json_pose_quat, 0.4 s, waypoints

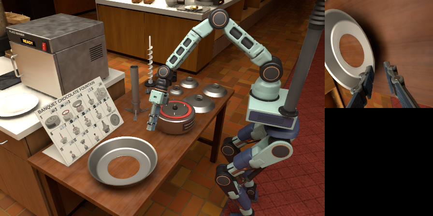R 545 316 116, 8 51 -85, -12 -85 -52, 25. Base. Camera 151 1313 923, 27 -80 -54, -95 -33 1
{"arm": {"position": [0.545, 0.316, 0.116], "rotation": [0.269, -0.960, 0.069, -0.024], "gripper": 0.025}, "base": [0.000, 0.000, 0.000]}

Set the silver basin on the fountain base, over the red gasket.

{"arm": {"position": [0.563, 0.346, 0.083], "rotation": [0.303, -0.945, 0.121, -0.039], "gripper": 0.020}}
